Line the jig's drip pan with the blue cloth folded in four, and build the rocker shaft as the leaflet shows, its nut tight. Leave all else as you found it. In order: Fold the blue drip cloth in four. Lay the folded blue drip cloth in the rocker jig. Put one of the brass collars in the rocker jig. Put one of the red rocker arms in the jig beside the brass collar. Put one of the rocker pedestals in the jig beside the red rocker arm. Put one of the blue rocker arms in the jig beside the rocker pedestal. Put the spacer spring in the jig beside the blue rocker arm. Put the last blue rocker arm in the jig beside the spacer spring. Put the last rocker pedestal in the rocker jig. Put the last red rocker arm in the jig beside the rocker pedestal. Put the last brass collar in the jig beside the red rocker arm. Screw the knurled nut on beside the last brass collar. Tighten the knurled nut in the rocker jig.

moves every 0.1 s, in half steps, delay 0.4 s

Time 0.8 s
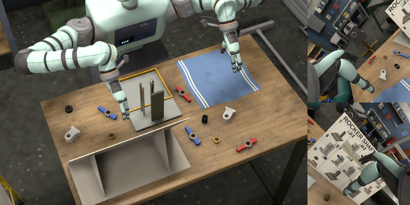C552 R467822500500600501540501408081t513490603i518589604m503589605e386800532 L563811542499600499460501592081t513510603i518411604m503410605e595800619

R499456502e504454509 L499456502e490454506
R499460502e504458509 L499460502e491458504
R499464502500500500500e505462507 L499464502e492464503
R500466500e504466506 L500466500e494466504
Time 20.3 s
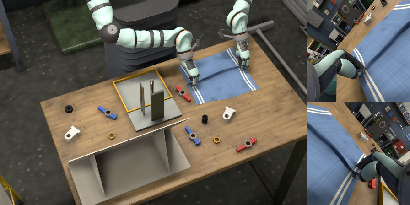C552 R536880574501600499539499408000t513533603i517545604m504546604e453823590 L590880596500600497461503592000t512466603i517456605m504456605e601821689

Ri500493498
R497496501t501509497
R496492503
R496490503m500497499
R496490503
R497490501e503492495
R497492501
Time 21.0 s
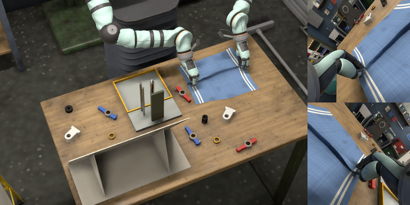C552 R536880574501600499539499408000t513533603i518545605m503546604e453823590 L590880596501600497461503592000t512466603i517456605m504456605e601821689

Rt501510497i499493497
Rm501497499
hold
Ri500492497m500496499
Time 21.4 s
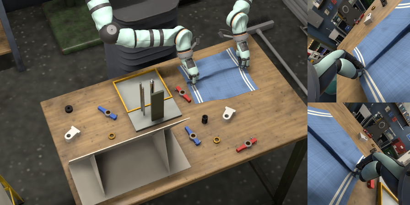C552 R536878574501600499539499408000t513533604i518545605m503545605e452822590 L590880596501600497461503592000t512466603i517456605m504456605e601821689

R497496501 L497496501
R499486502502500501500 L494488499502500501500
R504476502504500502500t501510496 L492476498504500502500
R504466502i499492497 L492464498504500502500
R499460502t501511496 L494460499
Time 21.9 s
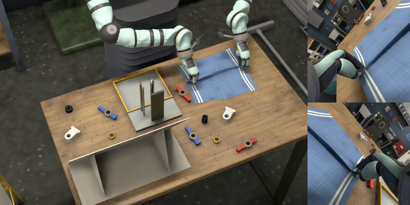C552 R536878574501600499539499408000t513533604i517545605m504545605e453822589 L590880596501600497461503592000t512466603i517456605m504456605e601821689

R496472503 L495472502
hold
R497496501 L497494501
hold
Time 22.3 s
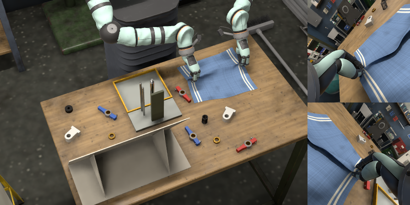C552 R537873574500600500539501408000t513533604i518545605m503544605e453820589 L589875595499600499461501592000t512466603i517456605m504456605e602819688

hold
hold
R497496501
hold
hold
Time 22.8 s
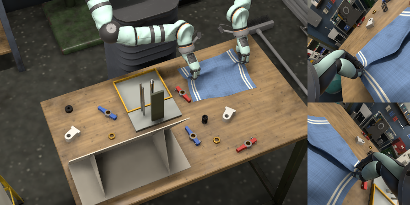C552 R537871575500600500539501408000t513533604i517545605m503544605e453819588 L588872596499600499461501592000t512466603i517456605m504456605e603817688

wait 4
R499474502 L501474503
R499450502 L503450504
R499434502502500501500e505470485 L501434503
R499426502502502501500e506464483 L501424503
R500424500 L500420500
R502428501 L499428497502500501500
